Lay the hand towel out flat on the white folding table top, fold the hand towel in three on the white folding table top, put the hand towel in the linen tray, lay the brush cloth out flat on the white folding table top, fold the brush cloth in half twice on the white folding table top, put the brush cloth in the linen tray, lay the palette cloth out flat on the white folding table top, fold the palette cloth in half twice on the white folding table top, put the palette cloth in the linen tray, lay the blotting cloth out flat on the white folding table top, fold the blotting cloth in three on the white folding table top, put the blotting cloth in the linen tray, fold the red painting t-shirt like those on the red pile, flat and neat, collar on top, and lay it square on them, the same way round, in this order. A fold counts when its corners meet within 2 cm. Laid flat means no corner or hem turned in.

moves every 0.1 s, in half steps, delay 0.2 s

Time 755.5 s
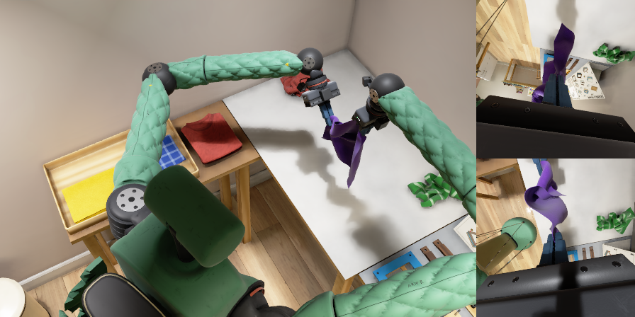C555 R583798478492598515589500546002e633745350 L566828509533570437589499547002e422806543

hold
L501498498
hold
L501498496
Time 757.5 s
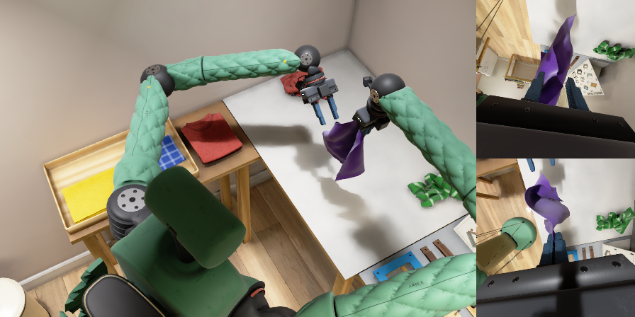C555 R584798478492598515589500546002e633745350 L565827512536565433588500547040e420809542

R499496496 L479510535478500488500
L481514535476500489500
L482514530478500488500
L487510519485500492500
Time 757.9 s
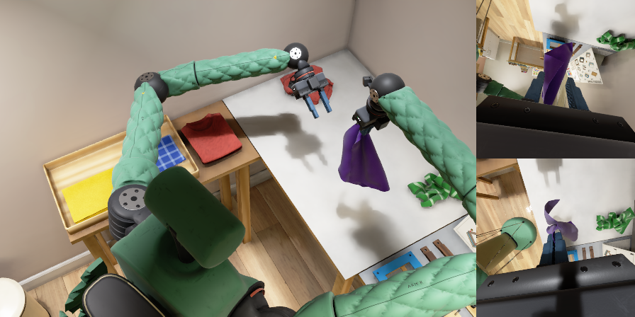C555 R584798478492598515589500546002e633745350 L560828521541548423588500547040e414817541

L495502504495500497500
hold
hold
hold
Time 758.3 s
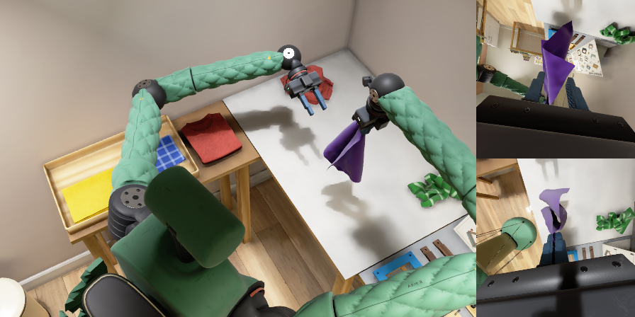C555 R584798478492599515589500546002e633745350 L558831526544537418588500547040e411823540

hold
hold
hold
hold
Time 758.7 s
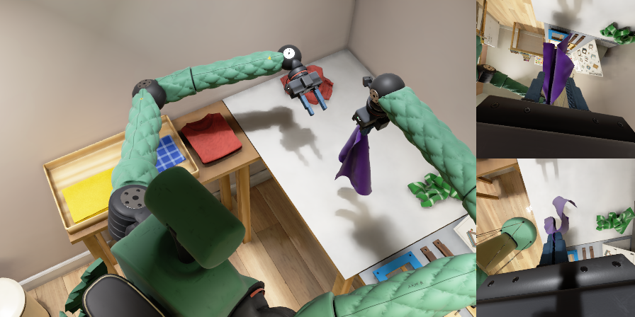C555 R584798478492598515589500546002e633745350 L558831525544537418588500547040e411823540

hold
hold
hold
hold
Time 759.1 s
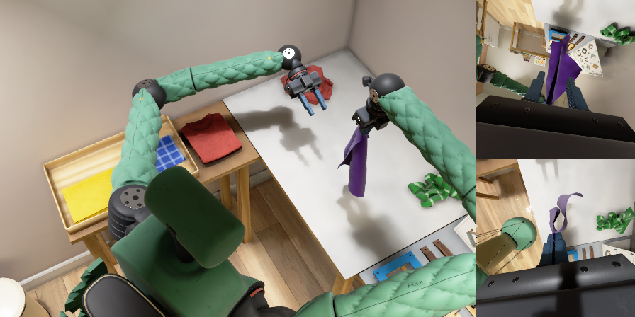C555 R584798478492598515589500546002e633745350 L558831526544537418588500547040e411823540

hold
hold
hold
hold
